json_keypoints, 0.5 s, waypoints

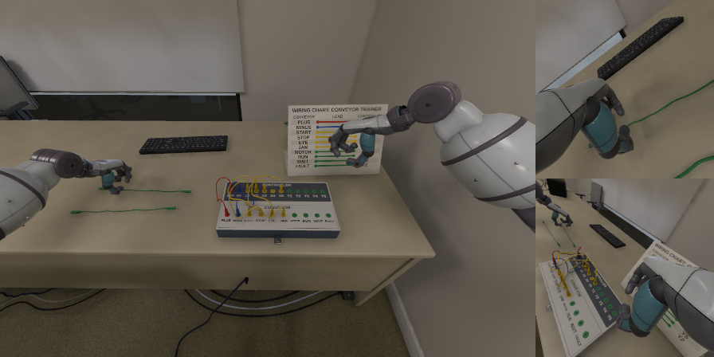R 700 -235 232, -15 21 -97, 83 56 0, 12, tips 24 35 133, 26 82 135, 8 54 93. L 780 594 27, 0 0 -100, -100 1 0, 12, tips 24 -35 133, 26 -81 135, 9 -54 93. Base. Head 0 45. Camera 225 0 628, 71 0 -71, 0 -100 0
{"right": {"points": [717.1, -260.5, 348.4, 686.2, -244.0, 232.4, 713.0, -226.0, 232.4], "thumb": [24.1, 35.3, 133.3], "index": [25.9, 81.5, 134.9], "middle": [8.3, 54.4, 92.7]}, "left": {"points": [780.6, 594.2, 147.1, 763.9, 594.5, 27.2, 796.0, 594.0, 27.1], "thumb": [23.7, -35.1, 132.8], "index": [25.9, -81.0, 135.1], "middle": [8.9, -54.3, 92.6]}, "base": [0.0, 0.0, 0.000], "head": [-0.001, 0.787]}

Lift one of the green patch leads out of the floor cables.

{"right": {"points": [717.3, -260.3, 348.1, 686.3, -244.0, 232.1, 713.2, -225.8, 232.1], "thumb": [24.2, 35.2, 133.1], "index": [25.5, 81.6, 134.9], "middle": [8.4, 54.5, 92.4]}, "left": {"points": [780.6, 594.5, 143.0, 763.9, 594.6, 23.1, 796.2, 594.4, 22.9], "thumb": [23.8, -35.1, 132.8], "index": [26.0, -81.5, 135.0], "middle": [8.9, -54.3, 92.7]}}
